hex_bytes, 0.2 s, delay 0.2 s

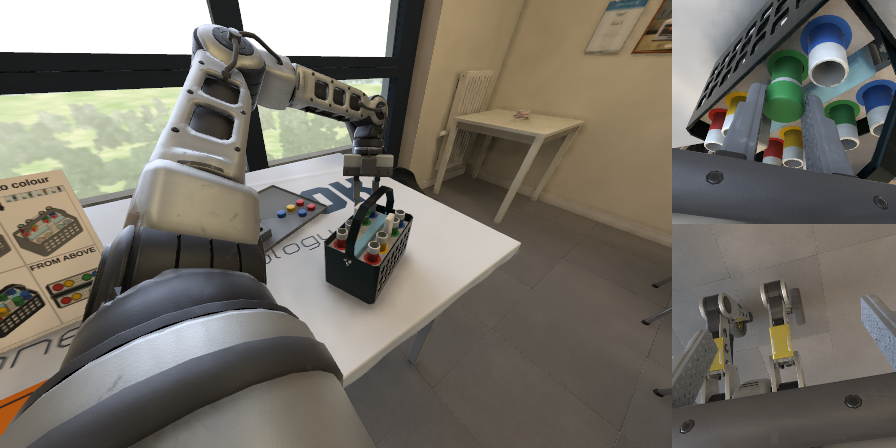R 369 144 -91, 0 100 0, 53 0 -85, 110. L 71 286 469, -2 94 -34, 100 0 -5, 28. Base. Head 58 36. Camera 1191, 0 59 81, 100 0 0

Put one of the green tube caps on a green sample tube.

8008008008008008000008017FB80A800800800FFF800800800800800
